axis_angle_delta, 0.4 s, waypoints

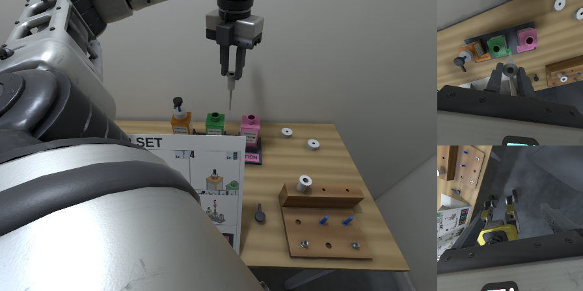R 276 -170 404, 0 0 -100, 0 -100 0, 110. L 398 399 289, 1 0 -100, 33 -95 0, 27. Base. Head 52 49. Camera 89 61 536, 41 52 -75, 78 -62 0

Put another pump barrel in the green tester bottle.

right position: 0.1 0.0 0.0; rotation: 0.83 0.40 0.39 0.6
left position: -2.3 3.9 -1.8; rotation: 0.19 0.31 0.93 1.4; gripper: 1.7
base: -0.1 0.0 0.0
head: -0.1 -0.1
